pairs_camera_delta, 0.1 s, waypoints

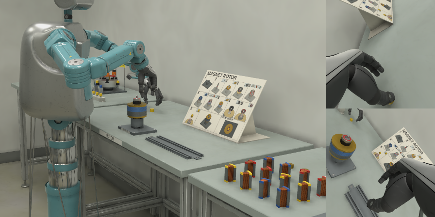R -65 -64 2000, -1 98 20, 62 -15 77, 29, tips 15 16 124, 15 77 126, 7 43 74. L -62 -32 2627, 0 98 20, -88 -10 47, 53, tips 15 -13 124, 21 -81 125, 5 -81 125. Base. Camera 551, 1 -98 -20

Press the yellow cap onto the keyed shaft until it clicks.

R: position x=+0 y=+0 z=+0 rotation rx=-0.4 ry=-0.2 rz=-0.1 grip=+1 thumb thumb_x=-1 thumb_y=+0 thumb_z=+0 index index_x=+0 index_y=+0 index_z=+0 middle middle_x=-1 middle_y=+1 middle_z=-1 | L: position x=+3 y=+3 z=+35 rotation rx=+0.1 ry=-0.2 rz=+0.0 grip=+1 thumb thumb_x=+0 thumb_y=+0 thumb_z=+0 index index_x=+0 index_y=+0 index_z=+0 middle middle_x=+0 middle_y=+0 middle_z=+0 | base forward=+0 left=+0 turn_left=+0.0
